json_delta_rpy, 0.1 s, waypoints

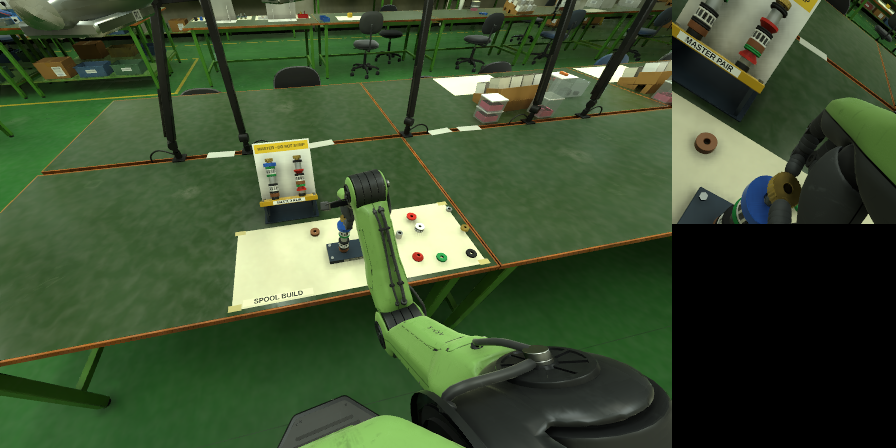R 564 -197 159, 0 0 -100, 99 -16 0, 13, tips 17 27 107, 17 65 108, 6 45 63, -10 43 56. Base. Head -18 48. Camera 125 -25 663, 64 -21 -74, -31 -95 0

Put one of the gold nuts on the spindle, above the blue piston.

{"arm": {"position": {"x": -0.9, "y": 0.2, "z": -6.1}, "rotation": {"roll": 0.0, "pitch": 0.0, "yaw": -0.1}, "grip": 0.00, "thumb": {"thumb_x": -0.6, "thumb_y": 2.0, "thumb_z": -1.1}, "index": {"index_x": 1.0, "index_y": -4.0, "index_z": -2.0}, "middle": {"middle_x": 0.0, "middle_y": -1.0, "middle_z": 1.2}, "ring": {"ring_x": 0.0, "ring_y": 0.0, "ring_z": 0.1}}, "head": {"pan": 0.1, "tilt": -0.1}}
